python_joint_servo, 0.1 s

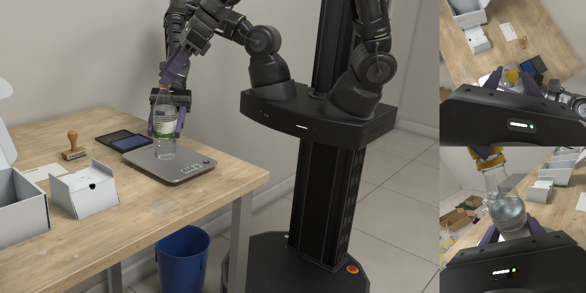R joints -111 -50 -117 129 -3 -11 -76, 582 -111 98, 71 56 -43, 62 -78 0, 61. L joints -47 29 -16 94 -5 34 -6, 568 -121 238, 43 -37 -82, -64 -77 1, 53. Torso joints 595. Camera 1303 722 535, -69 -61 -40, -67 74 4
right.servo_j([-1.943, -0.870, -2.036, 2.243, -0.045, -0.194, -1.324])
right.gripper.move(0.061)
left.servo_j([-0.825, 0.509, -0.282, 1.644, -0.096, 0.596, -0.101])
left.gripper.move(0.053)
torso.move(0.595)

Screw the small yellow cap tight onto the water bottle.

right.servo_j([-1.940, -0.874, -2.034, 2.243, -0.047, -0.193, -1.325])
right.gripper.move(0.053)
left.servo_j([-1.136, 0.607, -0.565, 1.623, -0.231, 0.627, 0.443])
